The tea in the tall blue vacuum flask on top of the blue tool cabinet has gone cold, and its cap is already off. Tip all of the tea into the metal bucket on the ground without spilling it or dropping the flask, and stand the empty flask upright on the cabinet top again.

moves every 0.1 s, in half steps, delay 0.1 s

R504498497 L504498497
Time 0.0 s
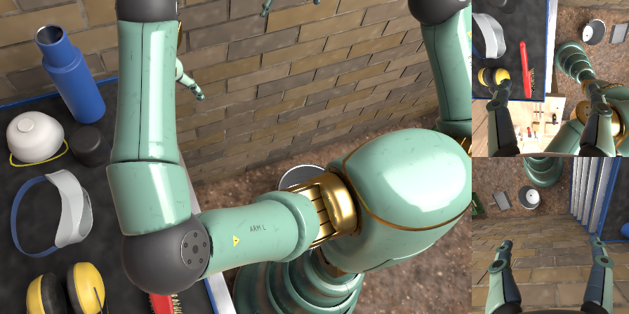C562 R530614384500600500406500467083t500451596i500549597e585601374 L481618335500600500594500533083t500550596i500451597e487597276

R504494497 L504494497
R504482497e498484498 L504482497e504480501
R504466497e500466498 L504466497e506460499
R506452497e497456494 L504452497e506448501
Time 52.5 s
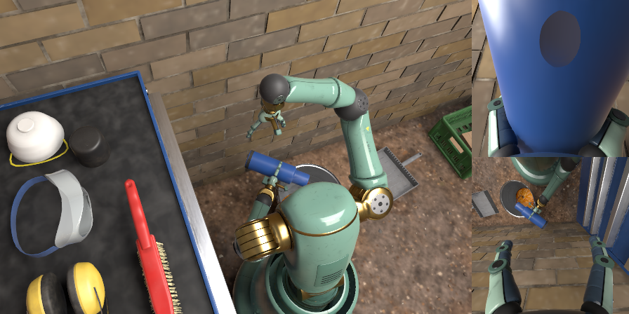C562 R530714384500600500406500467083t500450596i500549597e584701394 L560845422543501590495600502056t500539592i500473596e522812333

L502494500503500504500
L502494500501500506500
L502494498501500506500
L502494498503502506500
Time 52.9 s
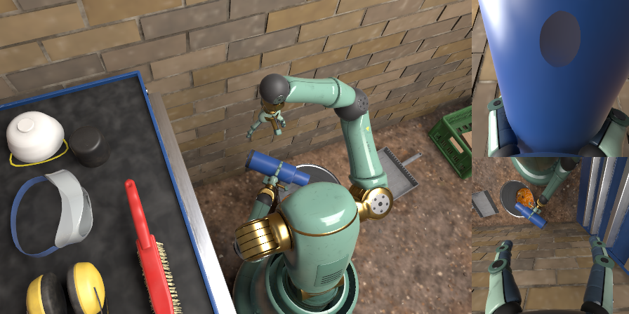C562 R530714384500600500406500467083t500450596i500549597e584701394 L560845422543501590492600503056t500539592i500473596e522812332

L504494499503502506500
L504492499503500508500
L504492497503500508500
L504492499503502508500
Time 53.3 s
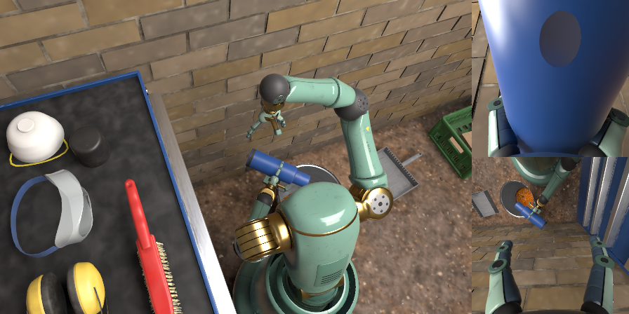C562 R530714384500600500406500467083t500450596i500549597e584701394 L561844421544500590487599506056t500539592i500473596e522812332

L502494500503502508500
L502494500503502508500
L504492499503502508500
L506490499503500508500
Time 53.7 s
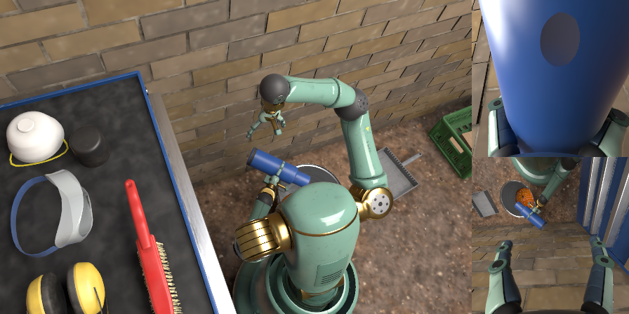C562 R530714384500600500406500467083t500450596i500549597e584701394 L562843421545500589482598509056t500539592i500473596e522812332

L506490499503500508500
L506490499503502508500
L506492499504502510500
L506492499506502509500
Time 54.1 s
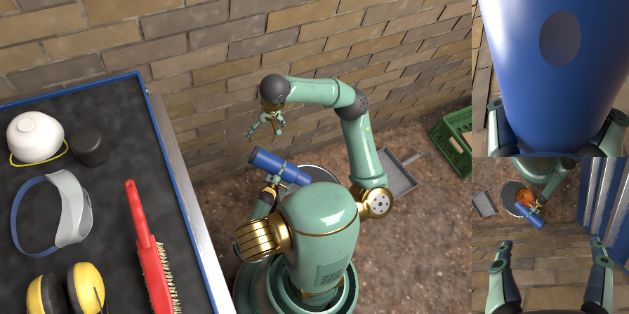C562 R530714384500600500406500467083t500450596i500549597e584701394 L563842421546500589477597511056t500539592i500473596e522812331

L506492499506502509500
L506492499503502508500
hold
hold
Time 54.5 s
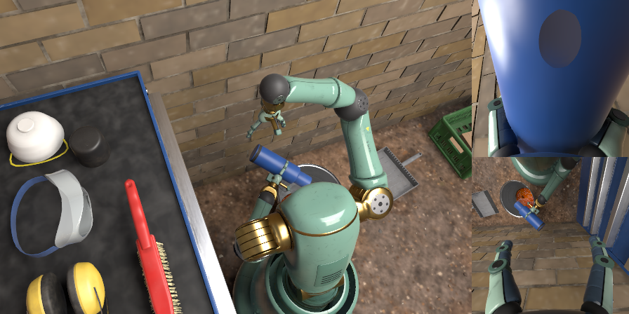C562 R530714384500600500406500467083t500450596i500549597e584701394 L564841421547500588472595515056t500539592i500473596e522812331

L500498500500500502500
hold
hold
hold
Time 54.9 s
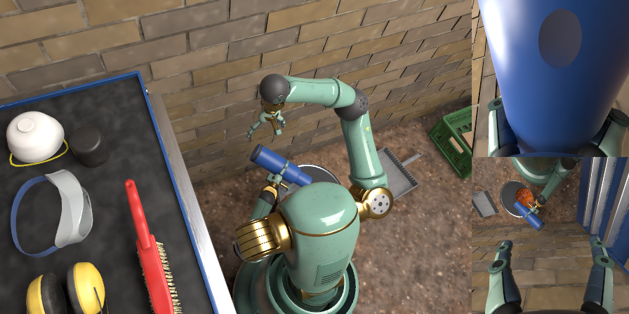C562 R530714384500600500406500467083t500450596i500549597e584701394 L564841421547500588471595515056t500539592i500473596e522812331

hold
hold
hold
hold
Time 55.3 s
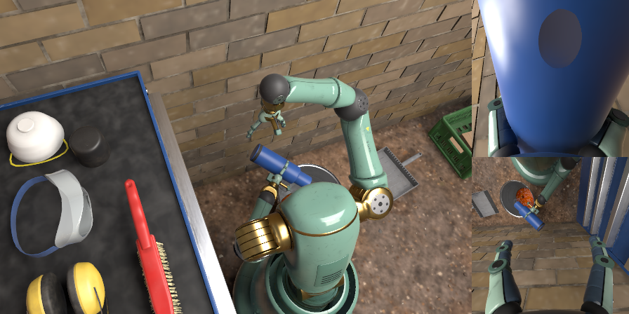C562 R530714384500600500406500467083t500450596i500549597e584701394 L564841421547500588471595515056t500539592i500473596e522812331

hold
hold
hold
hold
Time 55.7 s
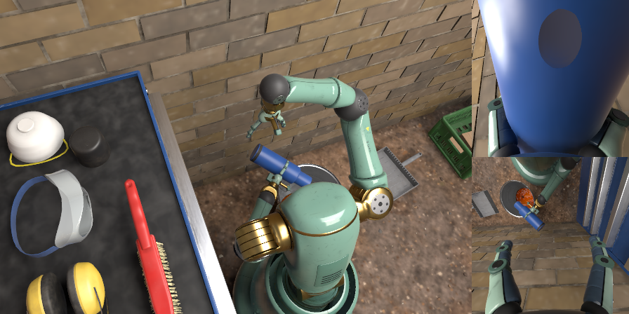C562 R530714384500600500406500467083t500450596i500549597e584701394 L564841421547500588471595515056t500539592i500473596e522812331

hold
hold
hold
hold
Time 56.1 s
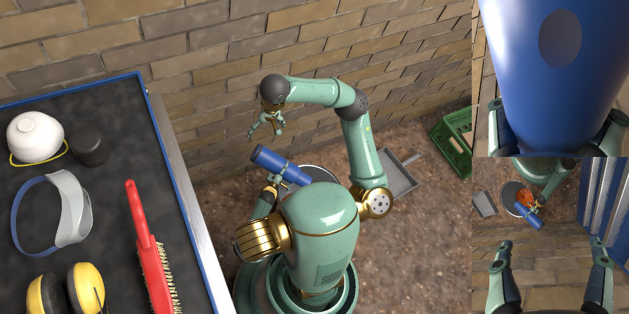C562 R530714384500600500406500467083t500450596i500549597e584701394 L564841421547500588471595515056t500539592i500473596e522812331

hold
hold
hold
hold
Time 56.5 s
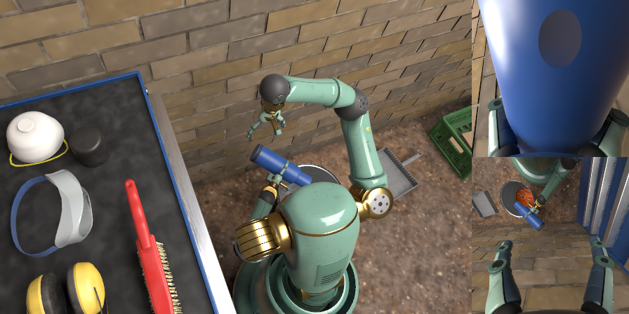C562 R530714384500600500406500467083t500450596i500549597e584701394 L564841421547500588471595515056t500539592i500473596e522812331

hold
hold
hold
hold
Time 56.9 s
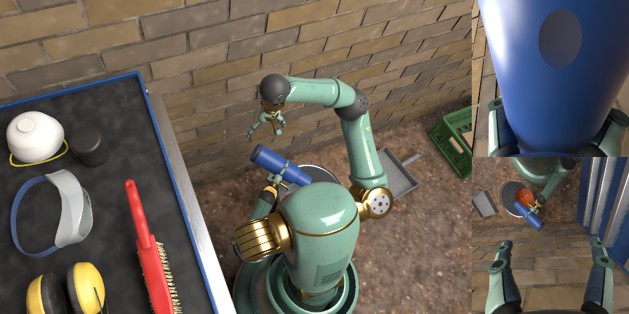C562 R530714384500600500406500467083t500450596i500549597e584701394 L564841421547500588471595515056t500539592i500473596e522812331

hold
hold
hold
hold
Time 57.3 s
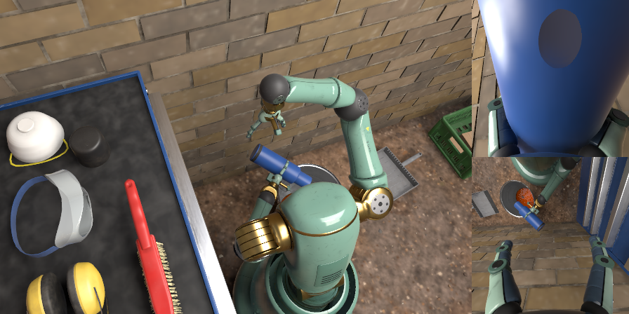C562 R530714384500600500406500467083t500450596i500549597e584701394 L564841421547500588471595515056t500539592i500473596e522812331

hold
hold
hold
hold
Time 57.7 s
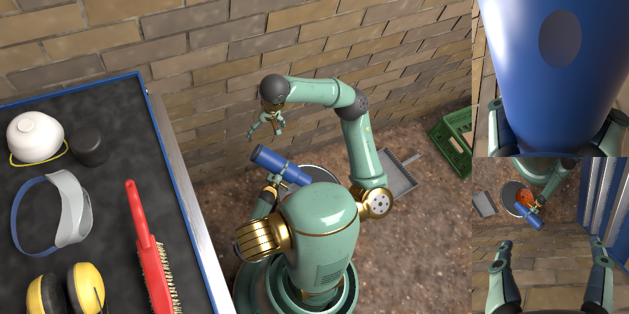C562 R530714384500600500406500467083t500450596i500549597e584701394 L564841421547500588471595515056t500539592i500473596e522812331

hold
hold
hold
hold
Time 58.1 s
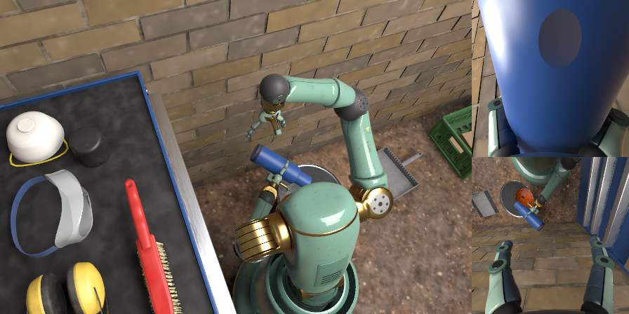C562 R530714384500600500406500467083t500450596i500549597e584701394 L564841421547500588471595515056t500539592i500473596e522812331

hold
hold
hold
hold
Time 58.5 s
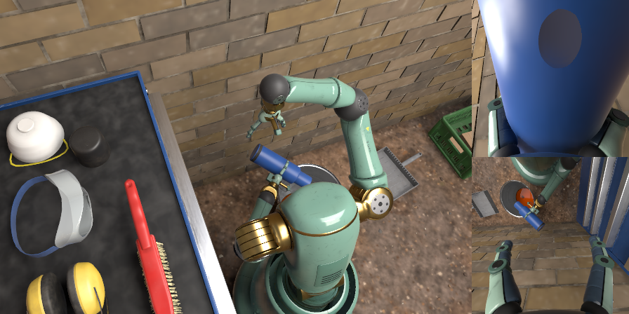C562 R530714384500600500406500467083t500450596i500549597e584701394 L564841421547500588471595515056t500539592i500473596e522812331

hold
hold
hold
hold
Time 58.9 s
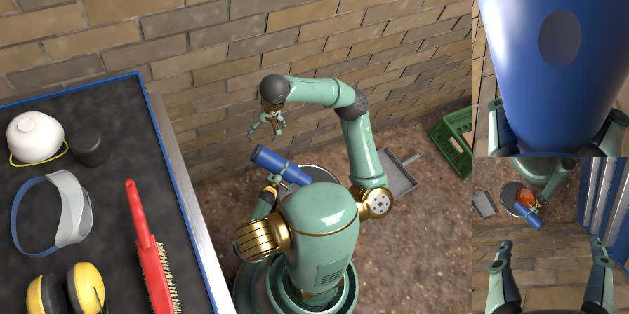C562 R530714384500600500406500467083t500450596i500549597e584701394 L564841421547500588471595515056t500539592i500473596e522812331

hold
hold
L502496500
L502496500502502502500
